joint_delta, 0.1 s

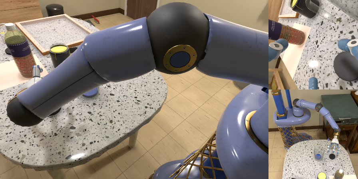R joints 39 73 -4 59 -76 53 -59, 436 -604 118, -29 -82 -49, 16 46 -87, 92, tips 0 -54 147, 47 27 147, -47 27 147. Torso joints 531. Camera 508 -92 530, -53 -51 -68, -75 66 9

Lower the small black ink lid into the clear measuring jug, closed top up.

R484554475474477494547501t500500500i500501500m500500500
